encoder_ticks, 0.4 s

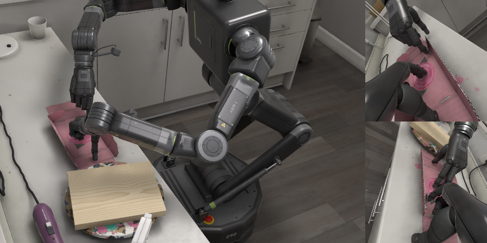R joints 82 31 -79 97 80 -57 -7, 507 -7 784, 0 0 -100, 34 94 0, 51, tips 15 2 124, 15 92 125, 6 43 75, -10 40 66, -22 39 59. L joints 61 34 -42 82 85 -80 -56, 555 148 773, 7 -5 -100, -7 100 -5, 96, tips 14 15 120, 24 -103 125, 6 -103 125, -10 -40 67, -21 -39 60. Torso joints 180. Base. Camera 847 1210 1775, -39 -67 -63, -90 42 10
2982,2398,1148,3151,2954,1402,1966,51,15,2,124,15,92,125,6,43,75,-10,40,66,-22,39,59,2743,2432,1573,2985,3019,1134,1413,96,14,15,120,24,-103,125,6,-103,125,-10,-40,67,-21,-39,60,180,0,0,2048

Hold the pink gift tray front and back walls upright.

3046,2380,1163,3129,2991,1359,1995,51,15,2,124,15,92,125,6,44,74,-10,41,66,-21,39,60,2744,2429,1557,2977,3003,1125,1415,88,14,13,122,24,-103,125,8,-91,128,-10,-40,67,-21,-39,60,180,0,0,2048
